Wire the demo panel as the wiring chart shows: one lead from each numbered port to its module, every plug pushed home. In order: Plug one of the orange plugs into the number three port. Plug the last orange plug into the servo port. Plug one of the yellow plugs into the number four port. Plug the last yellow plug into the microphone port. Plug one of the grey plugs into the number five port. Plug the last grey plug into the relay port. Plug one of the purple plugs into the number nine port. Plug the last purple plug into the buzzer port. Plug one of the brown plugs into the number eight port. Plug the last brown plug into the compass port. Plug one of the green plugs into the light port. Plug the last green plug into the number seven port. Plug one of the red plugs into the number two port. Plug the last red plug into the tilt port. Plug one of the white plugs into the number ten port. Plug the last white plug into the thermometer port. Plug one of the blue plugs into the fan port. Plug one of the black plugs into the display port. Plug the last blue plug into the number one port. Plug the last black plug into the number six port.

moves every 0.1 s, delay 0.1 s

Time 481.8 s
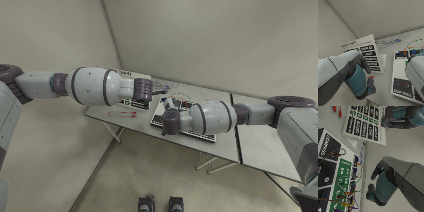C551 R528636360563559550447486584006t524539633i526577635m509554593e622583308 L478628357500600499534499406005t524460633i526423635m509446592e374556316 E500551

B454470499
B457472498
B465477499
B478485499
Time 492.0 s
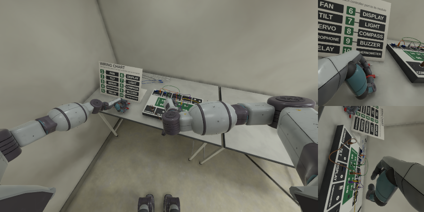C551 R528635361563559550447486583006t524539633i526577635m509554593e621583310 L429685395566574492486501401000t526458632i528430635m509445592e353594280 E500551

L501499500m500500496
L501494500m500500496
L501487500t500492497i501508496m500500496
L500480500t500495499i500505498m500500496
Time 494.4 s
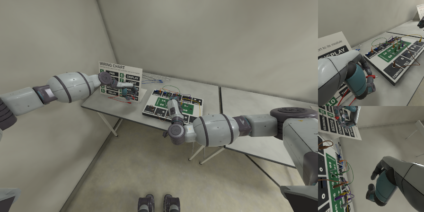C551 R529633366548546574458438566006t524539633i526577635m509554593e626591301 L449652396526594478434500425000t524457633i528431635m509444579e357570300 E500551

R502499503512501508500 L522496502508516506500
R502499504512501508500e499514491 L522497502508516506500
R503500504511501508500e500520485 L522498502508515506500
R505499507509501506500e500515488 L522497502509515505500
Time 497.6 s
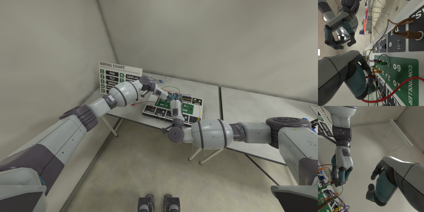C551 R531631371543533584473416547006t524539633i526577635m509554593e625599296 L524659404569559542440512579000t524457633i528431635m509444579e407606317 E500551

L500508499500500501500
L500502500i501505498
hold
hold
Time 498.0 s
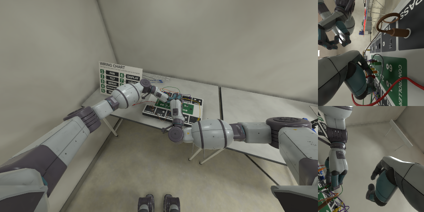C551 R532631371543533584473416547006t524539633i526577635m509554593e625599296 L524664404569559542441512580000t524457633i528431635m509444579e410608317 E500551

hold
hold
hold
L500501500500500502500
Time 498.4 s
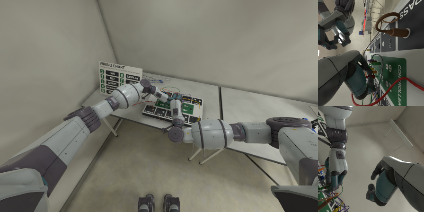C551 R532631371543533584473416547006t524539633i526577635m509554593e625599296 L524664404568559542440512579000t524457633i528431635m509444579e410608316 E500551

L501501501499501504500
L502501501499501505500
L502501501499501505500
L501504500
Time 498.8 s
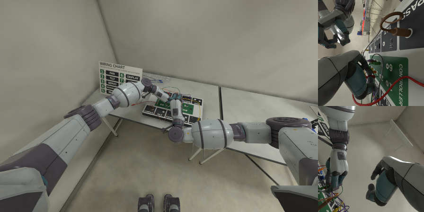C551 R532631371543533584473416547006t524539633i526577635m509554593e625599296 L524665404566563541441509580000t524457633i528431635m509444579e410606318 E500551

L501504500
L500505500
L500504500
L500504500
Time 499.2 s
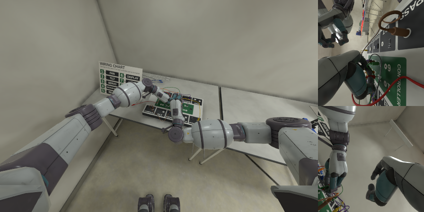C551 R532631371543533584473416547006t524539633i526577635m509554593e625599296 L525666404565565541441509580000t524457633i528431635m509444579e412606319 E500551

L500504500
Lt501494498
hold
L500502501t501493498i501507497
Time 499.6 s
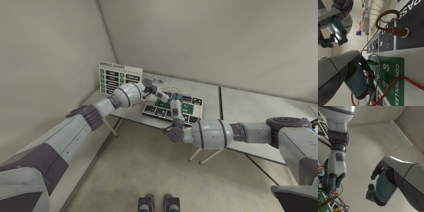C551 R531631371543533584473416547006t524539633i526577635m509554593e625599296 L525667404565565541441509580000t524457633i528431636m509444579e412606319 E500551

Lt501492497i501508496
Lt501491496i501509495
L500501500500500501500t502490496i502510495
Lt502489495i502511494
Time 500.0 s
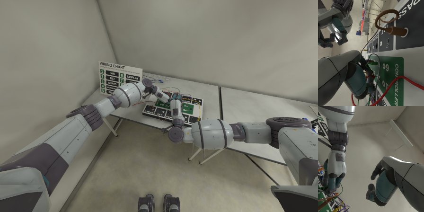C551 R532631371543533584473416547006t524539633i526577635m509554593e625599296 L525667404565565541441509580000t523457633i527431636m509444579e412606319 E500551

hold
hold
hold
L500504500t503487494i503513493
L500506500t503482491i504518489
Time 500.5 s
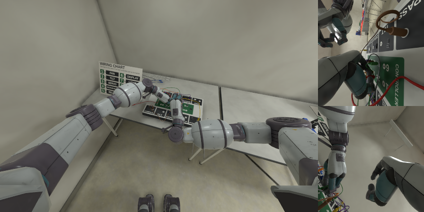C551 R532631371543533584473416547006t524539633i526577635m509554593e625599296 L525667404564565541441509580000t523456633i527431636m509444579e412606319 E500551

L501508500t503481490
L501509501i502519488
L501508501i504519488
L501510501
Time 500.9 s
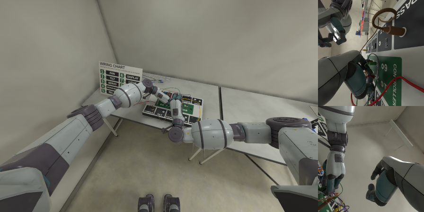C551 R532631371543533584473416547006t524539633i526577635m509554593e625599297 L525669405564565541441508580000t523456633i527431636m509444579e413607319 E500551

L501512501
L500513500
L500513500
hold
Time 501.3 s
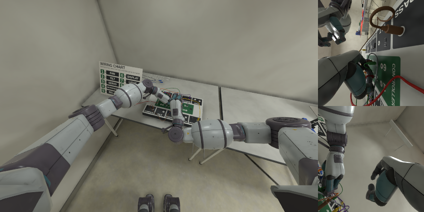C551 R532631371543533584473416547006t524539633i526577635m509554593e625599297 L525670405564565541441508580000t521455632i527431636m509444579e414607319 E500551

L501512500
L501510500
L500508500e499500501
L500504500
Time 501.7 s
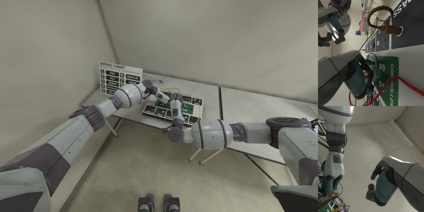C551 R532631371543533584473416547006t524539633i526577635m509554593e625599297 L525670405564565541441508580000t520455632i527431636m509444579e414607319 E500551

hold
L500504500
hold
hold
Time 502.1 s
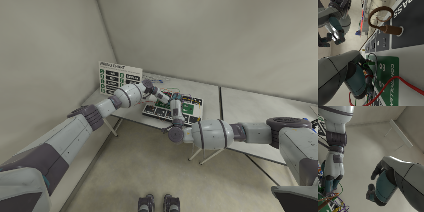C551 R532631371543533584473416547006t524539633i526577635m509554593e625599296 L525670404564565541441508580000t520455632i527431636m509444579e413606319 E500551

L500504500
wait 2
L500502500t506487494i503513491m500501503
L500501500t505497498i501502496m500500507
L500501500t504504501i499494499m500501512
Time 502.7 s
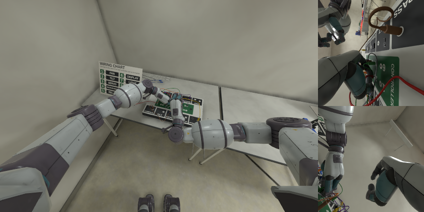C551 R532631371543533584473416547006t524539633i526577635m509554593e625599296 L525670404564565541441508580000t521455632i528431636m509445581e413606319 E500551

L499501500t503505501i498492499m500501510
L500497500t502506501i498492500
L501494501501500500500i499495500m500500502
L502493501t500501500m500500501
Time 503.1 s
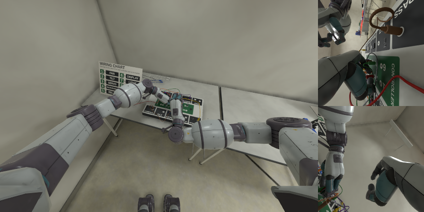C551 R532630371543533584473416547006t524539633i526577635m509554593e625599296 L525669404564565541441508580006t525461633i526422635m509446592e413606318 E500551

L501493501i500501500
L501493501
L501493501i500502500
hold
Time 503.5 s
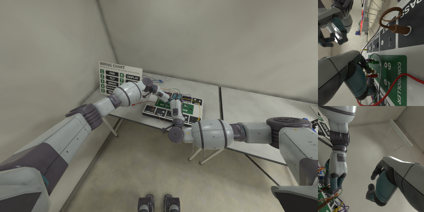C551 R532630371543533584473416547006t524539633i526577635m509554593e625599296 L525666405564565541441508580006t524461633i526422635m509446592e412605319 E500551

hold
L500501500
hold
hold
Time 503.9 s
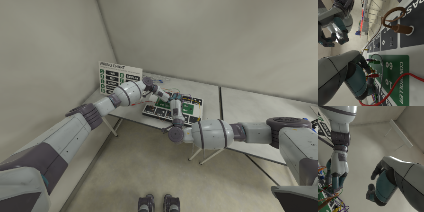C551 R532631371543533584473416547006t524539633i526577635m509554593e625599296 L525665405564565541441508580006t524461633i526423635m509446592e412605319 E500551

Lt499497500i500503500
Lt500496500i501504500
Lt500496500i501505500
Lt500496500i500505500
Li500504500
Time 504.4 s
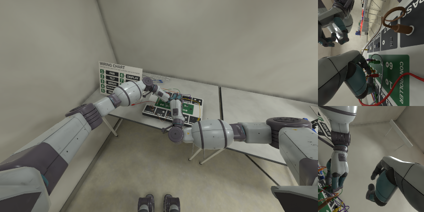C551 R532631371543533584473416547006t524539633i526577635m509554593e625599296 L525665405564565541441508580000t524457633i527428635m509446592e412605319 E500551

Lt500497500i500505500
Lt500501500i500501500
Lt501498498i501502498m500500499
Lm500500497
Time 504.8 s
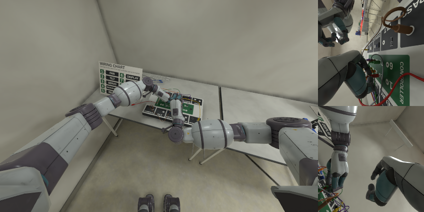C551 R532631371543533584473416547006t524539633i526577635m509554593e625599296 L525665405564565541441508580000t524456634i527430636m509446592e412605319 E500551

Lt501496499i501504499
Lt500496499i500504499m500500497
L500501500t500495499m500500497
L500503500t501495498i501505498
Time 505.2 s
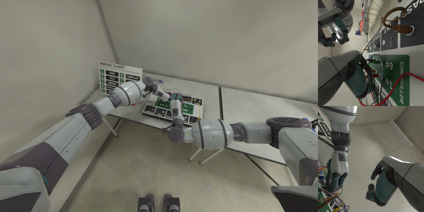C551 R532631371543533584473416547006t524539633i526577635m509554593e625599296 L525665405564565541441508580000t524455633i527431635m509446589e412605319 E500551

L500505500t501494498m500500498
L500507500t501494497i501506497
L500508500t502493497
L500509500i501507497m500500499
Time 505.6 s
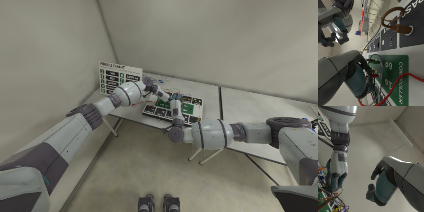C551 R532631371543533584473416547006t524539633i526577635m509554593e625599297 L525666405564565541441508580000t523455633i527431635m509446587e412605320 E500551

L500510500t502492497
L500511500
L501508501t502491496i501508496m500500499
L500509501
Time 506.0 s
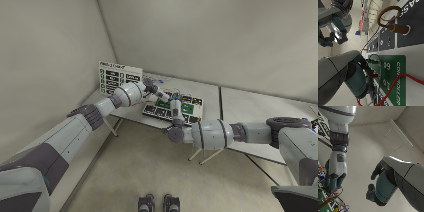C551 R532631371543533584473416547006t524539633i526577635m509554593e625599297 L525667405564565541441508580000t523455633i527431635m509446586e413606319 E500551

L500510501t503490495i502510495m500500499
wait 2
L500509501t503488495i502511495m500500498
L500506501
L500505501t503487494i502512494e499498501
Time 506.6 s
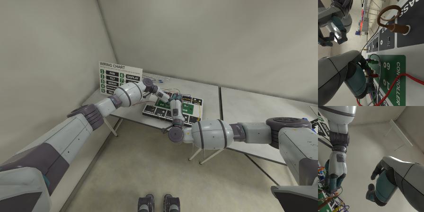C551 R532631371543533584473416547006t524539633i526577635m509554593e625599297 L525667405564565541441508580000t522455633i527431635m509446584e413606320 E500551

Le500498501
L500504501501500500500t504486493i503513493m500499499
hold
Li502514493m500499499
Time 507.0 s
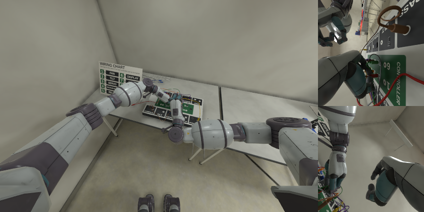C551 R532631371543533584473416547006t524539633i526577635m509554593e625599296 L525667405564565541441507580000t523455633i528431635m509445583e412605320 E500551

Lt502485492i500515492m500500499
hold
Lt504484491i503516491m500500499
hold
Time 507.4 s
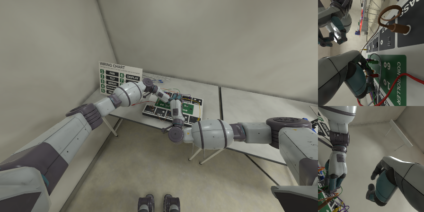C551 R532631371543533584473416547006t524539633i526577635m509554593e625599296 L525667405564565542440507580000t523455633i529431635m509445581e412605320 E500551

Lt503483491m500500499
Lt502487493i501513493m500500501
Lt501497497i499502497m500501507
Lt501505500i499494500m500502510
Lt501506500i499492500m500501509
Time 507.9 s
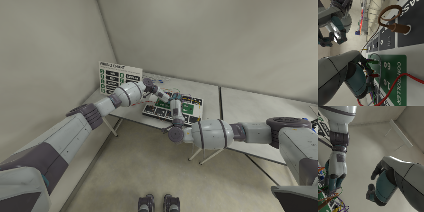C551 R532631371543533584473416547006t524539633i526577635m509554593e625599296 L525667405564565542440507580000t523455633i528430634m509446585e412605320 E500551

L500504500t501507501i498492501m500500506
Li498495501
Lt500501500i499499500
L500500499t500499500i500501500m499499501
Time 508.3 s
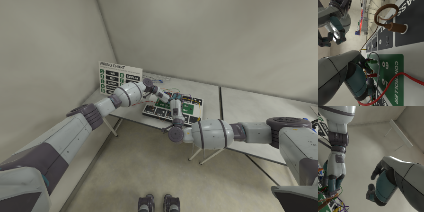C551 R532630371543533584473416547006t524539633i526577635m509554593e625599296 L525668405564565542441507580007t524462633i526421635m509446593e413605319 E500551

L495496496
L489490493
L486479491
L486469492i500501500
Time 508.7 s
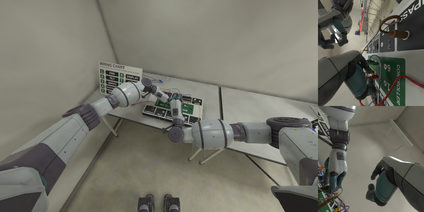C551 R531631371543533584473416547006t524539633i526577635m509554593e625599296 L522665403564565542440507580006t524460633i526422635m508445593e409605318 E500551

L491461494498497501500e474481500
L494459497497493503500
L492464499496488504500
L485473500495485505500
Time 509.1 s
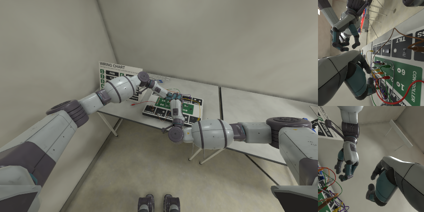C551 R532631371543533584473416547006t524539633i526577635m509554593e625599296 L519649402559567545435506575006t524460633i526423635m508445593e398598318 E500551

L479482499494483506500
L477486499494483505500e472474497
L477491499494483504500
L478493500494483504500
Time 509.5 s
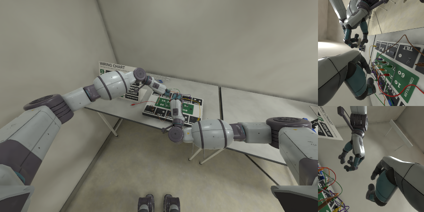C551 R532631371543533584473416547006t524539633i526577635m509554593e625599296 L510642402541575551418506557006t524460633i526423635m508445593e387588317 E500551

L479495499493483504500
L479495500493483504500
L479497500493483504500
L479497500493483503500
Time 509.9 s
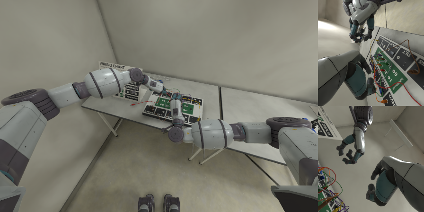C551 R532631371543533584473416547006t524539633i526577635m509554593e625599296 L500640402523582552406505534006t524460633i526423635m508445593e378579316 E500551

L480498499493483502500e487480498
L481498500493483502500
L481498500492483502500
L481499500492482502500
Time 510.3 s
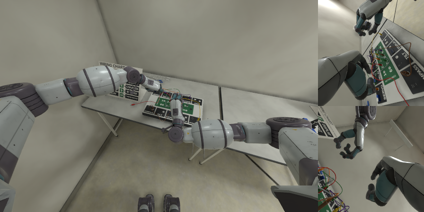C551 R532631371543533584473416547006t524539633i526577635m509554593e625599296 L491639402508588547401504510006t524460633i526423635m508445593e373571315 E500551

L482500499493482501500
L481500500493482500500
L481499500493482500500
L482499500493483500500
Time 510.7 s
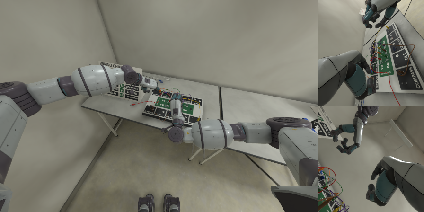C551 R532631371543533584473416547006t524539633i526577635m509554593e625599296 L483639401497592538401503484006t524460633i526423635m508445593e370569313 E500551

L482500499493483499500
L482501500493482499500e493498494
L482501499493482498500e493498494
L482500499494482498500
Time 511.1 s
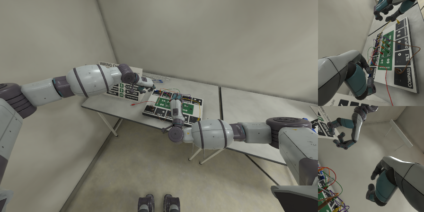C551 R532631371543533584473416547006t524539633i526577635m509554593e625599296 L475640401490596527408501460006t524460633i526423635m508445593e367569310 E500551

L481501499494482498500
L482501500494483497500
L482501500495483497500
L482501500495482496500
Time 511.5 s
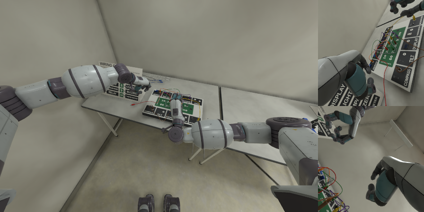C551 R532631371543533584473416547006t524539633i526577635m509554593e625599296 L467640400489598515421500438006t524460633i526423635m508445593e364569308 E500551

L481501499495482496500
L481502499495482496500
L481501499496482496500
L482502499497483495500e491501491
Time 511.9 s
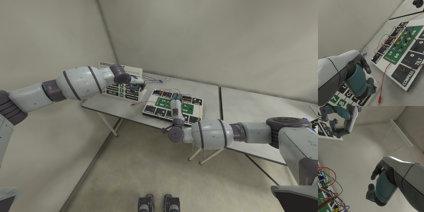C551 R532631371543533584473416547006t524539633i526577635m509554593e625599296 L460640399492600505440499420006t524460633i526423635m508445593e361571304 E500551

L481503499497483495500e490500490
L480503499497482495500
L481502499497482494500
L480503498498482494500
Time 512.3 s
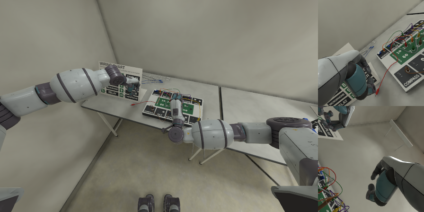C551 R532631371543533584473416547006t524539633i526577635m509554593e625599296 L452641398499600499462499408006t524460633i526423635m508445593e357571299 E500551

L481505498498482494500
L481505498499482494500
L480506498499483494500
L479507498500483494500
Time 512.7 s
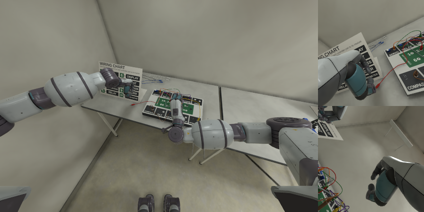C551 R532631371543533584473416547006t524539633i526577635m509554593e625599296 L445643398509600498486499401006t524460633i526423635m508445593e353573294 E500551

L480509498500482494500
L480511498501482494500e493505487
L482514498501482494500
L484517498502482494500
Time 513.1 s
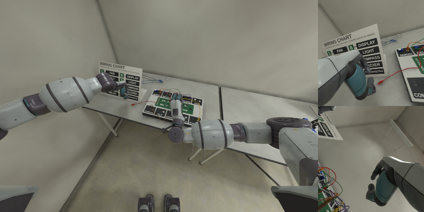C551 R532631371543533584473416547006t524539633i526577635m509554593e625599296 L437646397518598501512499401006t524460633i526423635m508445593e350576288 E500551

L487522498502482494500
L490524498503483494500
L494528499503483494500
L497532498503483494500
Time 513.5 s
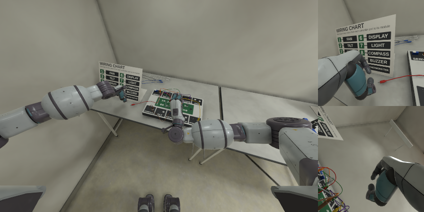C551 R532631371543533584473416547006t524539633i526577635m509554593e625599296 L432655397526596510536499407006t524460633i526423635m508445593e349581283 E500551

L499534499503486496500e509521497
L500533499502490498500e509518499
L501522500502495499500e507512500
L500513499
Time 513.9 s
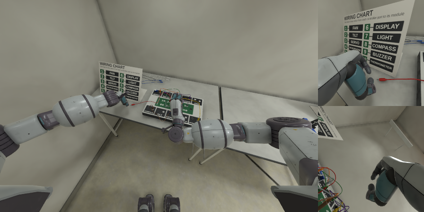C551 R532631371543533584473416547006t524539633i526577635m509554593e625599296 L432668397529594517552499415006t524460633i526423635m508445593e352590282 E500551

hold
hold
L501501499
hold
